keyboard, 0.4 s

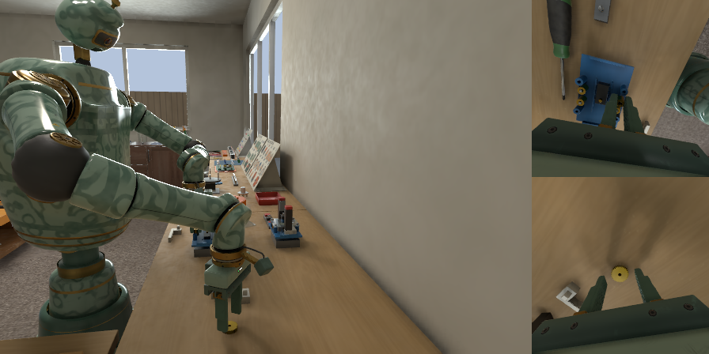R -70 404 583, 0 100 0, -35 0 -94, 50. L -217 360 962, 1 100 0, -99 1 -16, 12. Base. Camera 1216, 0 20 98, 100 -1 0

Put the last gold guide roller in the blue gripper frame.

L> d2 f1 s1 x12
